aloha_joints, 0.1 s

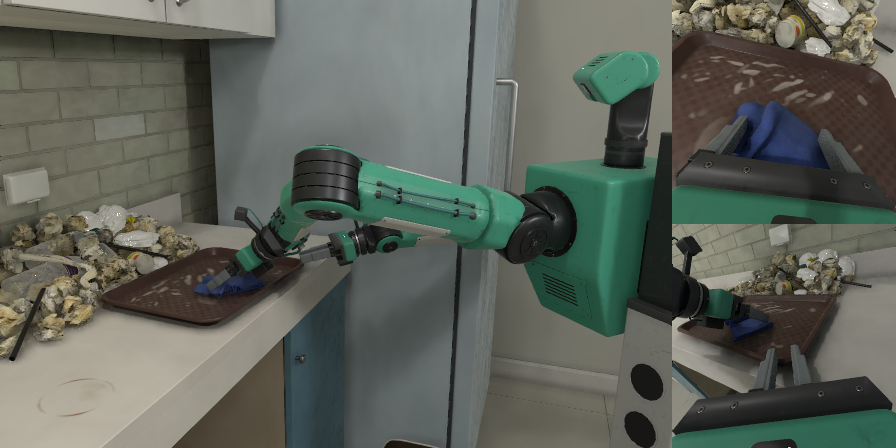R joints 72 -22 -87 61 37 -16 -145, 543 476 35, 27 93 -23, 96 -28 0, 20. L joints 14 108 -36 114 -141 49 93, 507 683 24, 57 53 -63, 68 -73 0, 100. Torso joints 541. Camera -737 995 481, 87 -41 -25, -43 -90 0
[0.247, 1.891, -0.628, 1.991, -2.461, 0.854, 1.616, 0.91, 1.261, -0.376, -1.527, 1.073, 0.648, -0.275, -2.533, 0.18, 0.541]

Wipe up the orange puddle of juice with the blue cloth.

[0.298, 1.960, -0.740, 2.046, -2.488, 0.803, 1.693, 0.91, 1.264, -0.376, -1.537, 1.070, 0.660, -0.278, -2.533, 0.18, 0.540]
